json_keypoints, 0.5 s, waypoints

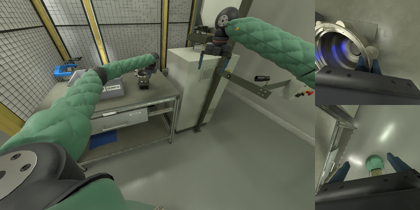R 794 31 338, 0 0 -100, 0 -100 0, 110. L 987 562 97, 3 37 -93, 53 -80 -30, 14. Camera 145 42 561, 69 34 -64, 44 -90 0
{"right": {"points": [794.4, 31.5, 458.4, 794.1, 96.1, 338.2, 794.1, -33.9, 338.6]}, "left": {"points": [983.4, 518.1, 208.3, 995.9, 548.9, 91.8, 978.2, 575.6, 101.7]}}

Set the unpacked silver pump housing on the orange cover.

{"right": {"points": [793.6, 30.9, 459.0, 793.4, 95.6, 338.8, 793.5, -34.4, 339.2]}, "left": {"points": [963.9, 512.0, 316.7, 969.0, 554.1, 203.9, 958.6, 570.0, 211.3]}}
